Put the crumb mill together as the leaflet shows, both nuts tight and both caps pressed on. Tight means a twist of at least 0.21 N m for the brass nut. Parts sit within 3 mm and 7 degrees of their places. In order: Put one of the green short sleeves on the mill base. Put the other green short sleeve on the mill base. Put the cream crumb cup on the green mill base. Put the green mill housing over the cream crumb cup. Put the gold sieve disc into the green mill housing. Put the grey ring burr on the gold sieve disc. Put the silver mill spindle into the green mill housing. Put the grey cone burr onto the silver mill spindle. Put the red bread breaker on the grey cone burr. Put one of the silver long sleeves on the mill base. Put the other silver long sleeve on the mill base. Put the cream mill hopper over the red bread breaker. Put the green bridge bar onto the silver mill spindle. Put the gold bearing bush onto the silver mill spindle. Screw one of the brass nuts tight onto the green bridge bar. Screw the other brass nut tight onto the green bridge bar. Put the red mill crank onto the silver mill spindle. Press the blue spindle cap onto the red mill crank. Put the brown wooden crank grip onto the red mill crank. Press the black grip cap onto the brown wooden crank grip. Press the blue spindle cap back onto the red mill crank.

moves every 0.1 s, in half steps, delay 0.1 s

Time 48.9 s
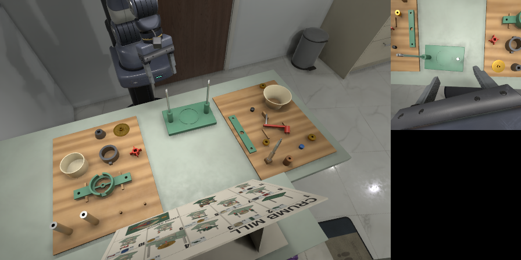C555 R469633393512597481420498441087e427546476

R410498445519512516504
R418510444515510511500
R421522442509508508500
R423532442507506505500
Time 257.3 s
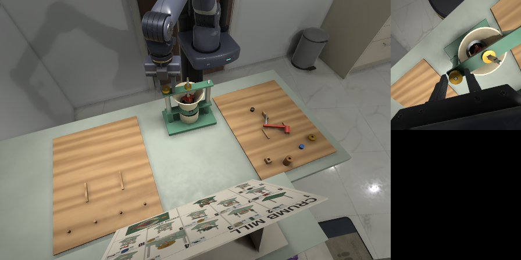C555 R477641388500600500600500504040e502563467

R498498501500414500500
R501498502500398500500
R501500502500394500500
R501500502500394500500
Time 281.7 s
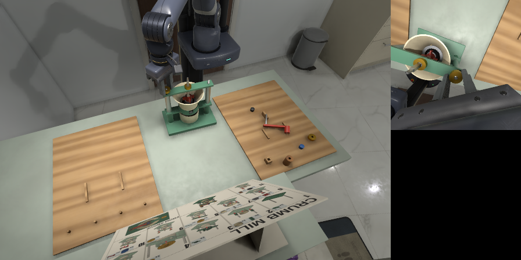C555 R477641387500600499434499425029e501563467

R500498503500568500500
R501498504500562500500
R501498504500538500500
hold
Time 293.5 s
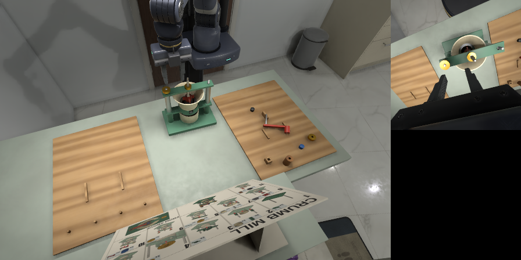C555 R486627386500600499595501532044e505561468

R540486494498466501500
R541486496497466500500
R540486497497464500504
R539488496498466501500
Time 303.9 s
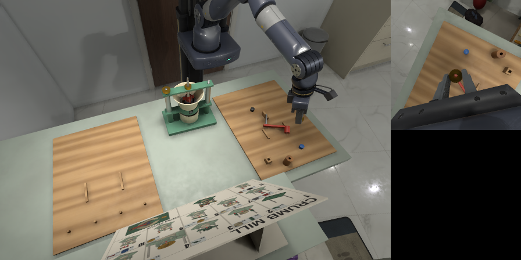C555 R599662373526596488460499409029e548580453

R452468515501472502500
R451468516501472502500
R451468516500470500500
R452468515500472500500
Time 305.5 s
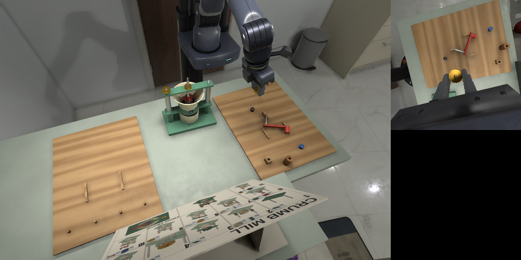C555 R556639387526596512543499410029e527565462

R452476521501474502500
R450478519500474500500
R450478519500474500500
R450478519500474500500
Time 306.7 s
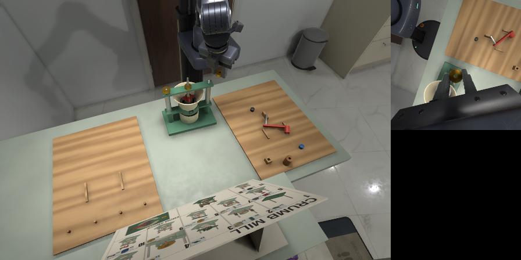C555 R522631398515596524586500448029e516561467

R467516510498486501500
R485516505498490501500
R494510502
R496504501500498500500
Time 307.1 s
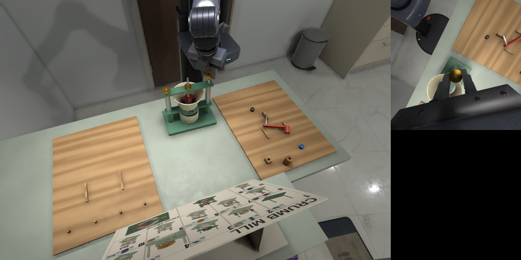C555 R515634400512596525591500459029e514561467

R498500501
hold
hold
hold
hold
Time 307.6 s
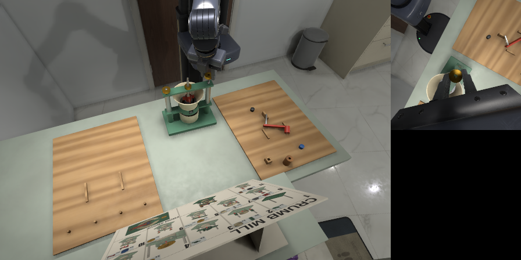C555 R514635400511596525591500460029e514561467

R501500502
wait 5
R501500502
R501504502
R500508500
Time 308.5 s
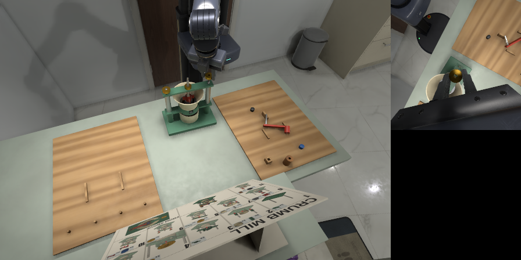C555 R515635400511596525591500460029e514561467

R498508501
R500510503
R500512503
R500512503
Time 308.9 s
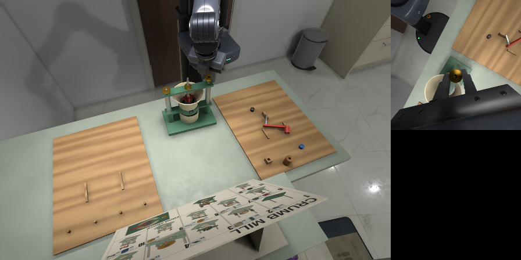C555 R515638400511596525591500460029e514561467

R498508501
R498504501
hold
hold
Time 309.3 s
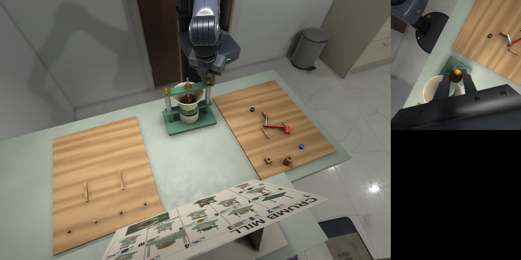C555 R515640400511596525592500460029e514562466

R501500502500500500515
R501500502500500500511
hold
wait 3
R498498501
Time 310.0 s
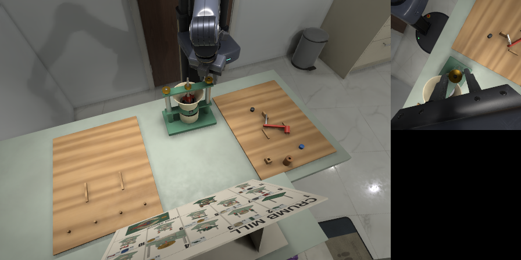C555 R515640400511596525592500460040e514562466

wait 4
R500500503496498501500
R500500503493498504500
R500500503488498505500
R500500500484496506500
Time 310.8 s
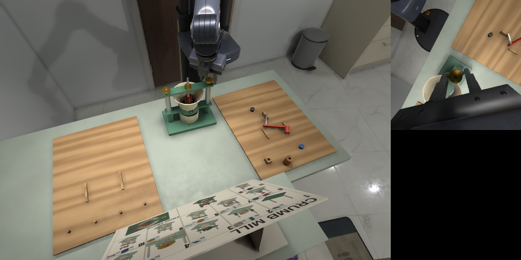C555 R515640400510597522592500461040e514561468

R500500500482496507500
R500500503482496507500
R498502501482496507500
R498500501484496506500
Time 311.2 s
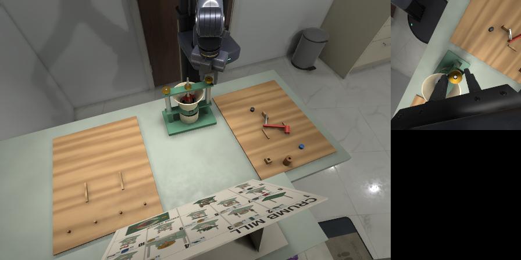C555 R515640400504600509593500464040e516557474

R500500500485496505500
R498500501490498504500
R500498503494500502500
R500498503498500501500
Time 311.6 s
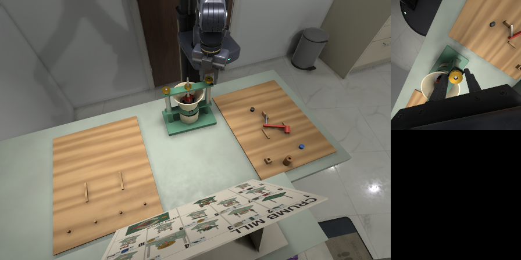C555 R515641400501600500594500465040e516554479

hold
hold
R499500498
R499500498500500500496
hold
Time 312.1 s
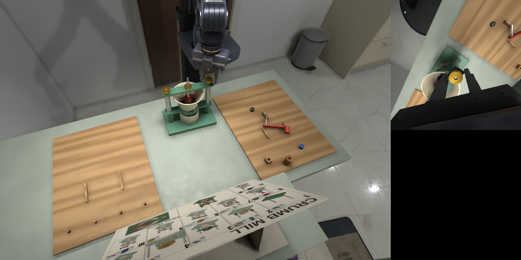C555 R515641400500600500594500466040e517554479

R498500501500500500496
hold
R500500503500500500496
hold
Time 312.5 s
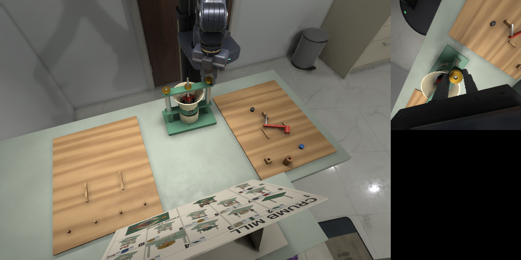C555 R515641399500600500594500466032e517554479

R500498503500500500496
hold
R500498503500504500500
R500500503500520500500
R498500501500540500500
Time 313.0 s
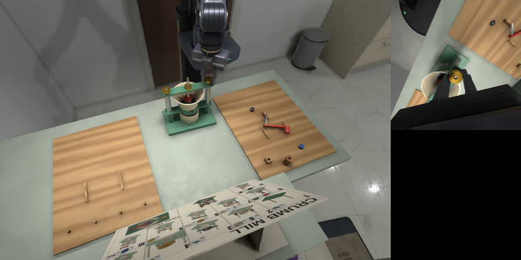C555 R515641399500600500593500463029e517554479

R500500500500564500500
R501498502500584500500
R501498502500592500500
R501498502500592500500
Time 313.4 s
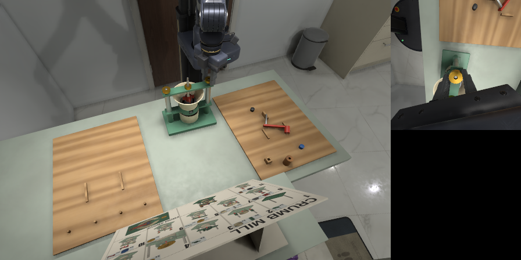C555 R515641399500600500561500421029e517554479

R501498502500594500500
R501498502500594500500
R501498502499592498500
R500500500499594498500
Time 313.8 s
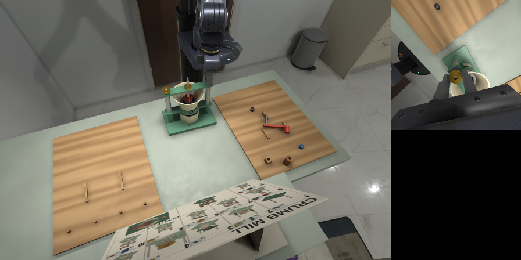C555 R515641399500600500495500400029e517554479

R502498499500594500500
R502498499500594500500
R502498499499592498500
R502498499499592498500
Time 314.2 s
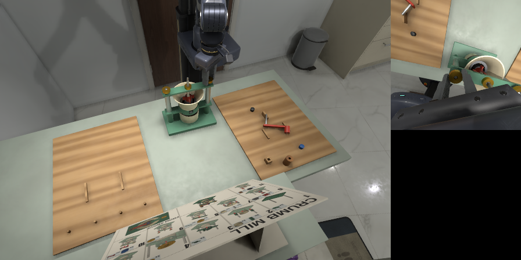C555 R515641400500600500431500428029e517554479

R502498499499592498500
R502498499499594498500
R500498500500594500500
R500498500500592500500
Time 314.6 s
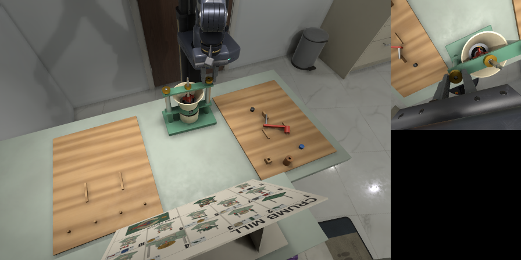C555 R515641400500600500400500491029e517554479

R500498500499592498500
R499498498499594498500
R499498498500592500500
R499498498500594500500
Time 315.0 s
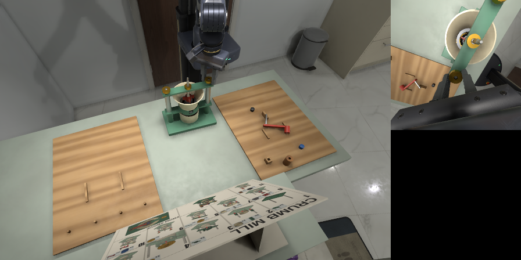C555 R515641400500600500418500558029e516554479

R500498500498594501500
R500498500498592501500
R500498500500592500500
R500498500500592500500
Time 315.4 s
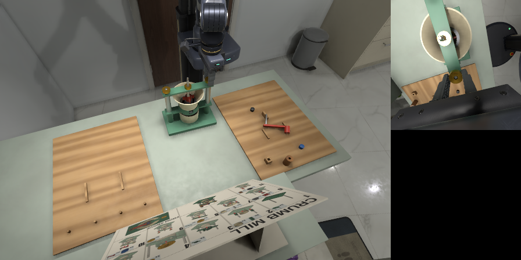C555 R515641400500600500476500597029e517554479

R500498500500592500500
R500498500500594500500
R500498500499594498500
R501498502500592500500
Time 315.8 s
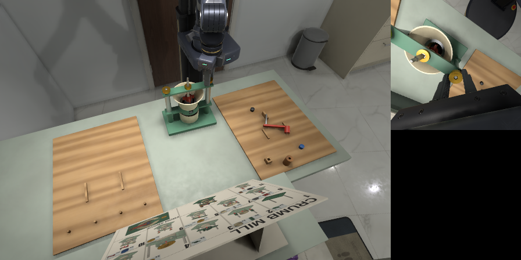C555 R515641399500600500554500584029e516554479

R501498502500592500500
R500498500500590500500
R498498501500572500500
R500498500500552500500
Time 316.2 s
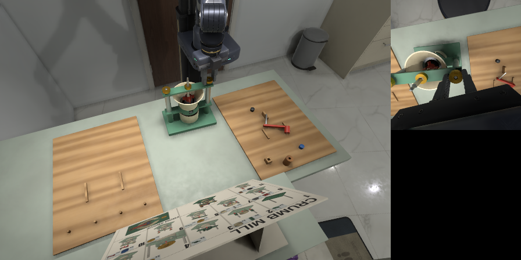C555 R515641399500600500591500541029e517554479

R501498502500528500500
hold
hold
R501498502500500500514
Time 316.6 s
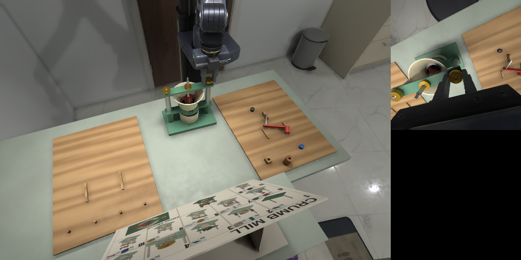C555 R515641399500600500597500524029e517554479

R501498502500500500511
hold
R498498501
hold
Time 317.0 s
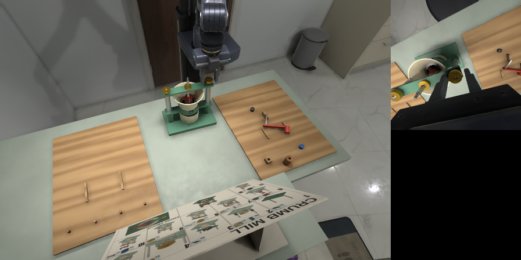C555 R515641399500600500597500524040e517554479

R498500501
R498502501500496500500
R498502501500478500500
R500500503500454500500
R500500503499426498500
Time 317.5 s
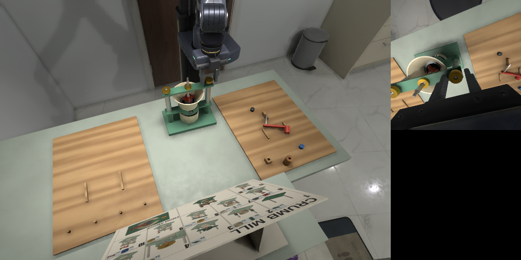C555 R515641399500600500593500536040e517554479

R498498501499404498500
R497498500498396501500
R500498500498394501500
R501500502500394500500
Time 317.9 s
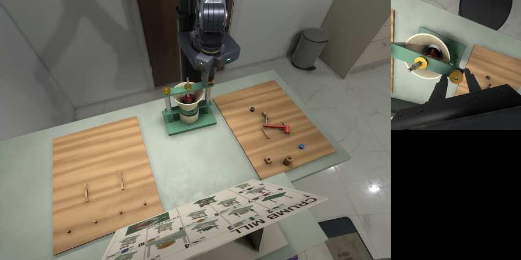C555 R515641399500600499537501593040e517554479

R500498503500394500500
R500498503500394500500
R500498503500394500500
R500498500500394500500
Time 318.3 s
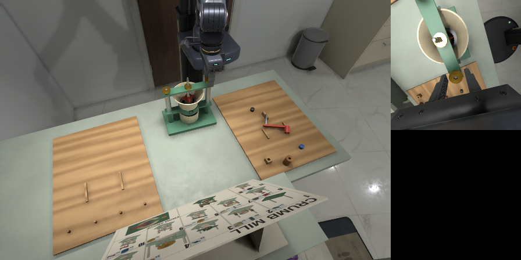C555 R515641400500600500468500595040e517554480

R500498500500394500500
R498500501500396500500
R498500501500394500500
R498500501500392500500
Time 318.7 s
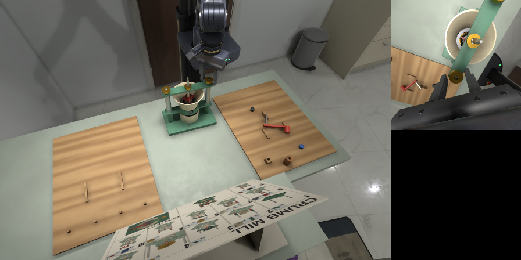C555 R515641399500600500409501542040e517554479

R500500503498394501500
R501500502498394501500
R500498500500396500500
R497498500501396502500
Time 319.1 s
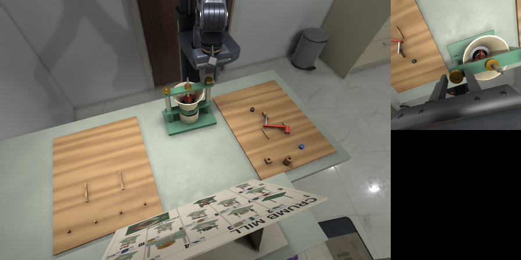C555 R515641400500600499407500463040e517554480

R498500501500394500500
R500500500500394500500
R498500501500394500500
R500500500500394500500
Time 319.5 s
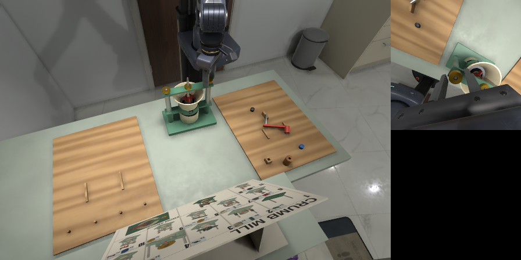C555 R515641399500600500463500407040e517554479

R501498502500394500500
R500498503498394501500
R498498501498394501500
R498500501500394500500
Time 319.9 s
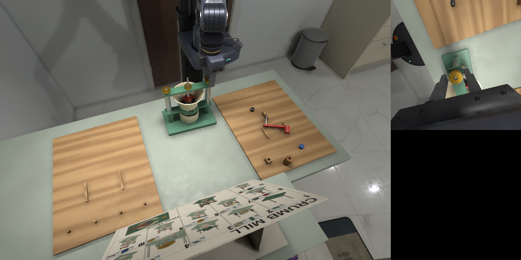C555 R515641399500600500542500409040e517554479

R498500501500396500500
R498500501500416500500
R498498501500442500500
R500498500500468500500
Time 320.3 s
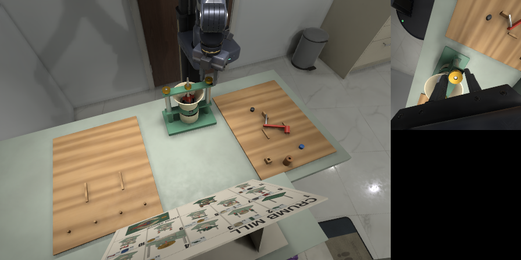C555 R515641399500600500590500457040e517554479

hold
hold
R498500501500500500496
hold
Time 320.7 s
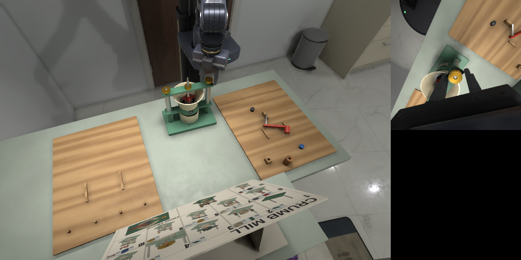C555 R515641399500600500594500466040e517554479

R500500503500500500496
R500500503500500500496
R500498500500500500496
R500498500500500500496
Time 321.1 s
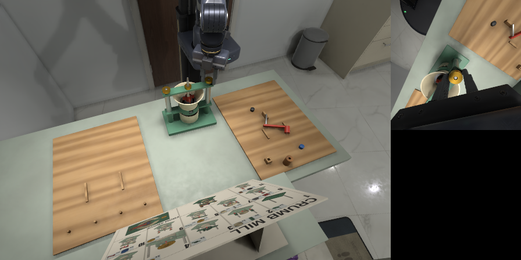C555 R515641399500600500594500466031e517554479

R498500501499500498496
hold
R501498502500504500500
R501498502500520500496
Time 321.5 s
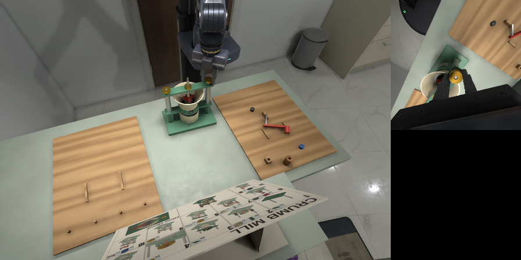C555 R515641399500600500594500466029e516554479

R501498502500542500500
R501498502500566500500
R501498502500584500500
R501498502500592500500
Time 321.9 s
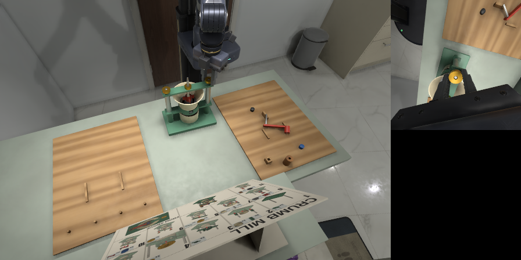C555 R515641399500600500574500433029e517554479

R501498502500592500500
R501498502499592498500
R500498500499594498500
R500498500502594499500
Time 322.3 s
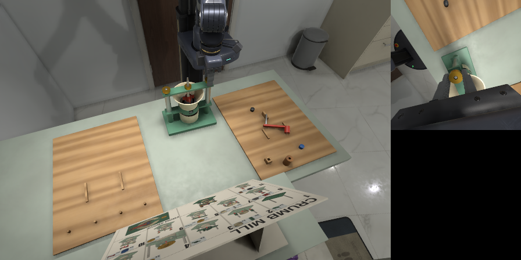C555 R515641399500600499513500401029e517554479

R500498500500594500500
R500498500500592500500
R502498499499592498500
R502498499499594498500
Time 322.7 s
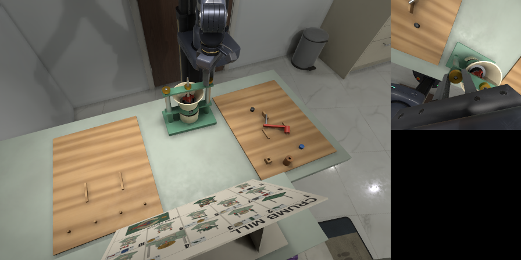C555 R515641400500600500445500417029e517554479

R502498499500592500500
R500498500500592500500
R500498500499594498500
R500498500497594500500
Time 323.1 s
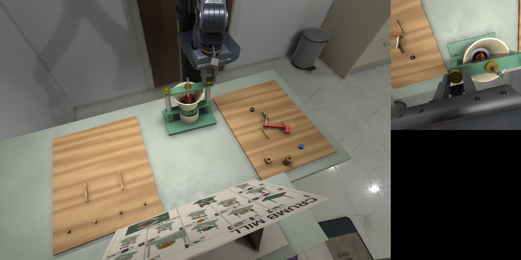C555 R515641400500600500404500473029e517554479

R500498500500592500500
R500498500500594500500
R499498498500594500500
R499498498499592498500
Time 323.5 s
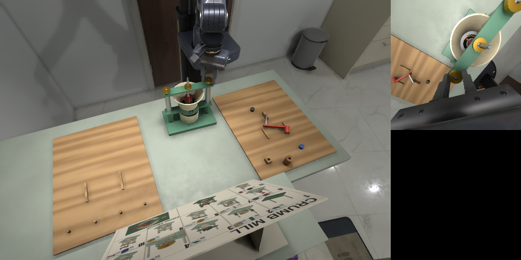C555 R515641400500600500410500543029e517554479

R499498498498592501500
R497498500498594501500
R498498501499594498500
R498498501500594500500
